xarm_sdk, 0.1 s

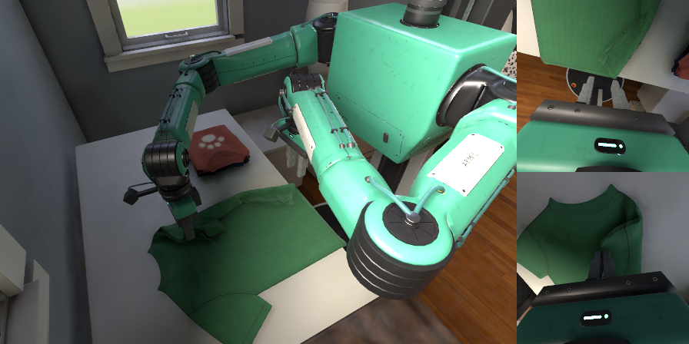R 642 -25 38, 0 19 -98, 0 -98 -19, 4. L 346 -11 131, -1 1 -100, 3 -100 -1, 33. Base. Camera 711 434 628, -37 -64 -67, -87 50 0
right.set_servo_cartesian([642.4, -25.0, 38.1, -169.3, 0.0, 0.1])
right.set_gripper_position(28)
left.set_servo_cartesian([345.5, -11.4, 130.9, -179.5, 0.4, 1.6])
left.set_gripper_position(259)
base.move(0.0, 0.0, 0.0)

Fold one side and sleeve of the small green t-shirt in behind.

right.set_gripper_position(41)
left.set_servo_cartesian([347.8, -10.2, 108.1, -179.7, 0.1, 3.6])
